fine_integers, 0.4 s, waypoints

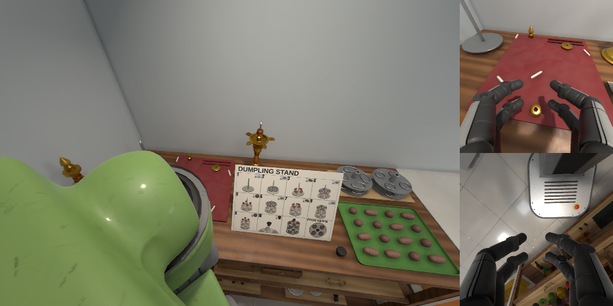R 191 -177 742, 0 0 -100, 0 100 0, 29, tips 18 -23 147, 18 23 146, -18 23 146, -18 -23 147. L 218 538 889, 50 65 -57, 79 -61 0, 42, tips 19 29 146, 18 -29 147, -18 -29 147, -18 28 146. Base. Head 50 42. Camera 84 64 1589, 48 57 -67, 77 -64 0
19117,-17681,74199,-3,-31414,-16,2944,1843,-2281,14659,1842,2264,14630,-1842,2264,14630,-1842,-2259,14659,21774,53788,88926,-22200,-10915,-11580,4222,1857,2913,14642,1842,-2908,14663,-1842,-2897,14663,-1842,2829,14610,0,0,0,8711,7331

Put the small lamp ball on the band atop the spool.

19111,-17685,74201,-2,-31415,-16,2940,1843,-2299,14663,1842,2279,14630,-1842,2279,14630,-1842,-2274,14654,21780,53761,84002,-22180,-10873,-11554,4229,1857,2936,14636,1842,-2912,14658,-1842,-2903,14658,-1842,2853,14616,10,-2,4,8711,7331
